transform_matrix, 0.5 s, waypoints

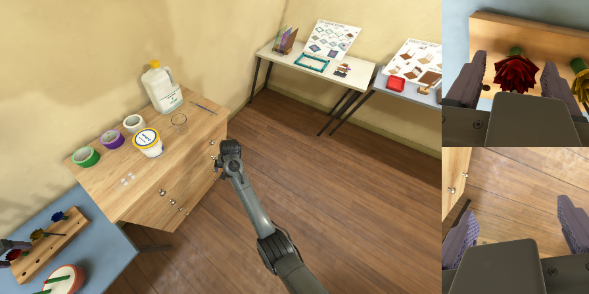R 545 0 904, 0 0 -100, 0 -100 0, 94. L 120 849 835, 0 -1 -100, 88 -48 0, 66. Base. Camera 230 6 1594, 55 5 -83, 9 -100 0
right matrix: 1.000 0.000 0.000 0.545 0.000 -1.000 0.000 0.000 0.000 0.000 -1.000 0.904; gripper: 0.094
left matrix: 0.481 0.877 -0.005 0.120 0.877 -0.481 -0.005 0.849 -0.007 -0.002 -1.000 0.835; gripper: 0.066
base: 0.000 0.000 0.000

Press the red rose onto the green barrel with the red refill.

left matrix: 0.481 0.877 -0.005 0.121 0.877 -0.481 -0.006 0.849 -0.008 -0.002 -1.000 0.834; gripper: 0.036
